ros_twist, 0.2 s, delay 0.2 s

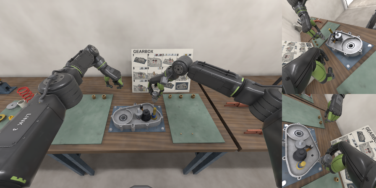R 563 -80 133, -3 -2 -100, 64 76 -4, 26, tips 16 25 124, 25 67 126, 6 66 125, -10 42 56, -22 41 51. L 616 152 126, 0 0 -100, 22 97 0, 13, tips 18 -27 106, 17 -67 108, 7 -44 74, -10 -40 66, -22 -39 60. Base. Head 0 43. Camera 108 -1 559, 73 0 -68, 0 -100 0

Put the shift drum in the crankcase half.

right_twist: {linear: {x: -0.038, y: 0.070, z: -0.070}, angular: {x: 0.00, y: 0.00, z: 0.00}}
right_gripper: {position: 0.011}
right_thumb: {thumb_x: 0.000, thumb_y: 0.000, thumb_z: 0.000}
right_index: {index_x: 0.000, index_y: 0.000, index_z: 0.000}
right_middle: {middle_x: 0.000, middle_y: 0.000, middle_z: 0.000}
right_ring: {ring_x: 0.000, ring_y: 0.000, ring_z: 0.000}
right_little: {little_x: 0.000, little_y: 0.000, little_z: 0.000}
left_twist: {linear: {x: -0.001, y: 0.002, z: 0.000}, angular: {x: 0.00, y: 0.00, z: 0.00}}
left_gripper: {position: 0.013}
left_thumb: {thumb_x: 0.000, thumb_y: 0.000, thumb_z: 0.000}
left_index: {index_x: 0.000, index_y: 0.000, index_z: 0.000}
left_middle: {middle_x: 0.000, middle_y: 0.000, middle_z: 0.000}
left_ring: {ring_x: 0.000, ring_y: 0.000, ring_z: 0.000}
left_little: {little_x: 0.000, little_y: 0.000, little_z: 0.000}
cmd_vel: {linear: {x: 0.000, y: 0.000}, angular: {z: 0.00}}
head: {pan: 0.00, tilt: 0.00}
